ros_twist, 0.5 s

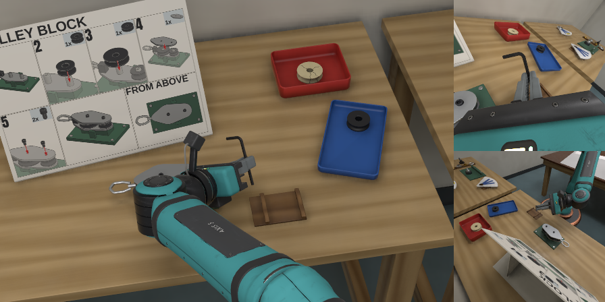R 421 -539 948, -36 -86 -37, -85 14 50, 4. Base. Camera 154 231 1877, 25 -63 -74, -95 -30 -6

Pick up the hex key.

twist: {linear: {x: 0.078, y: -0.009, z: 0.007}, angular: {x: -0.42, y: 1.17, z: 1.04}}
gripper: {position: 0.000}
cmd_vel: {linear: {x: 0.000, y: 0.000}, angular: {z: 0.000}}
